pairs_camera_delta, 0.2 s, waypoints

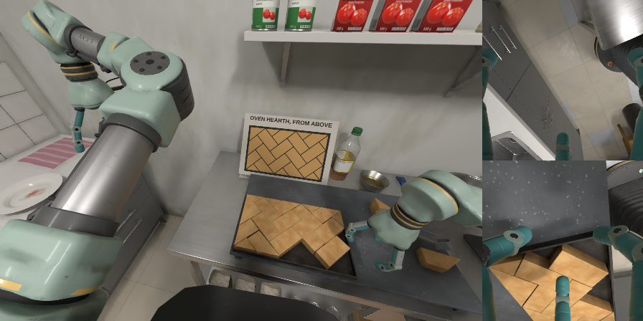R 363 242 488, -3 75 66, -85 33 -41, 76, tips 0 -46 147, 40 23 147, -40 23 147. L -364 -74 493, 0 78 63, 99 9 -11, 142, tips 0 82 147, 71 -41 147, -71 -41 147. Base. Camera 631, 0 -78 -63

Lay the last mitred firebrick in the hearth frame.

R: position x=+31 y=+1 z=-2 rotation rx=-0.1 ry=-9.5 rz=-8.9 grip=-1 thumb thumb_x=+0 thumb_y=+0 thumb_z=+0 index index_x=+0 index_y=-1 index_z=-1 middle middle_x=+0 middle_y=+0 middle_z=+0 | L: position x=+0 y=+0 z=+0 rotation rx=+0.0 ry=+0.0 rz=+0.0 | base forward=+0 left=+0 turn_left=+0.0
